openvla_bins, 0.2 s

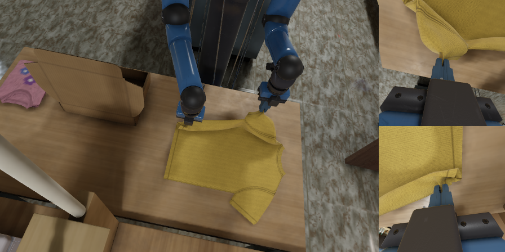R -1 -24 1007, -5 27 96, -98 -20 0, 5. L 279 -69 972, -10 47 88, -99 -11 -5, 3. Base. Camera 901, 10 -49 -87

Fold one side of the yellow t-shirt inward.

129 125 127 122 128 128 18 127 119 136 127 123 118 0 128 128 128
